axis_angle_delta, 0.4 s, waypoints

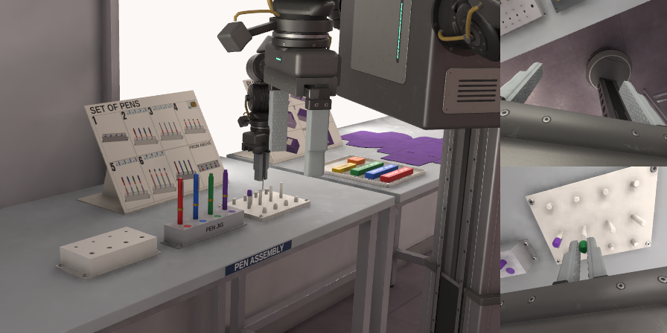R 136 -627 954, 0 0 -100, -83 -55 0, 11. L 435 413 1271, 0 0 -100, 0 -100 0, 110. Base. Camera 730 1197 1465, -29 -93 -25, -96 29 3

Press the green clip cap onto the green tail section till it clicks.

right position: 4.2 3.5 7.4; rotation: -0.02 0.04 1.00 0.6; gripper: 0.0
left position: 0.0 0.1 0.0; rotation: -0.70 -0.71 0.01 0.1
base: 0.0 0.0 0.0
